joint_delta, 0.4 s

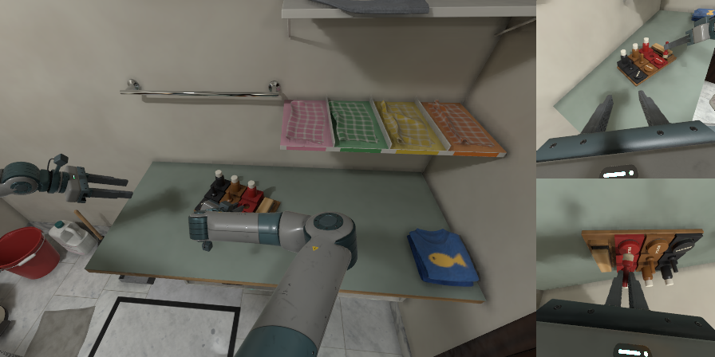R joints 79 15 -107 107 22 -83 -62, 681 18 121, 77 4 -64, 11 98 19, 13. L joints 35 87 -48 125 76 -30 5, 561 380 220, 63 -43 -65, -57 -82 0, 60. Torso joints 721. Base. Camera 194 -301 834, 66 26 -71, 35 -94 -3

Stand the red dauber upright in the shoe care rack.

R508483421429359562459487 L501501501500502499499500 T499 B500500500
